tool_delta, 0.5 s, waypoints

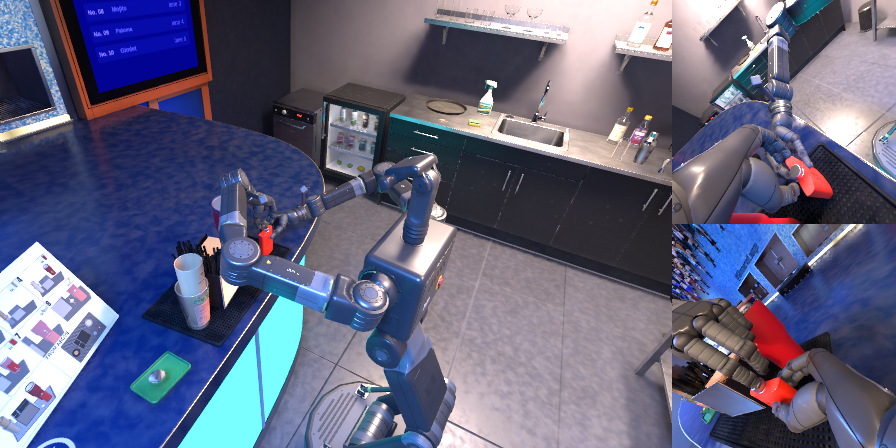R -182 868 1100, -31 20 -93, -93 11 34, 15, tips 14 30 124, 25 59 125, 5 61 125, -10 43 55, -22 42 51. L -191 806 1089, -1 100 -1, -58 -1 -81, 36, tips 15 -21 125, 24 -72 126, 6 -73 126, -10 -40 66, -22 -39 60. Base. Camera 948, 4 59 81, 100 -7 0

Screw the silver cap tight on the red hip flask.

R498500500500500500485t507540480i496485494m500480489r500500500l500500500 L501499500501501391499t500501500i500500500m500500500r500500500l500500500 B500500500
